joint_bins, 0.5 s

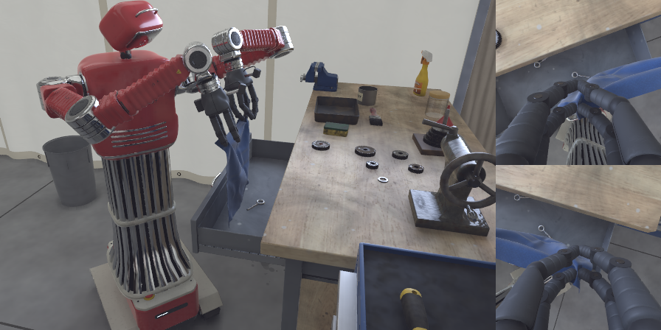R joints 98 -3 -57 70 75 -101 95, 574 126 324, 16 30 -94, 89 -46 0, 0, tips 18 -4 147, 18 6 148, -18 6 148, -18 -10 148. L joints 138 59 -102 129 -79 96 0, 431 268 324, 31 14 -94, 39 -92 0, 0, tips 18 4 148, 18 -6 149, -18 -8 147, -18 6 147. Torso joints 330. Camera 1447 -352 744, -76 47 -45, 52 85 1

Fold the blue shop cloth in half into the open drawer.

128 128 128 128 128 128 128 0 128 128 128 128 128 128 128 128 128 128 128 128 128 128 128 128 128 128 128 1 128 128 128 128 128 128 128 128 128 128 128 128 128
